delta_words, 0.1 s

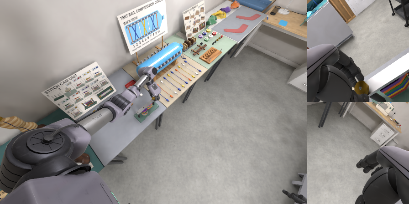R 509 587 -156, 0 100 0, 71 0 71, 96, tips 15 -12 123, 26 105 124, 5 106 125, -16 106 122, -40 102 103. L 2 787 454, -1 100 0, -70 0 71, 22, tips 16 -28 124, 22 -66 125, 5 -64 125, -12 -43 56, -28 -40 51. Base. Head 45 62. Camera 916, 0 88 47, 100 0 0

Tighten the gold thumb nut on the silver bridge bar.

R right 0 L right 0 open 7t500504500i500495500m500494500r500500500l500500500 B500500500 E501499
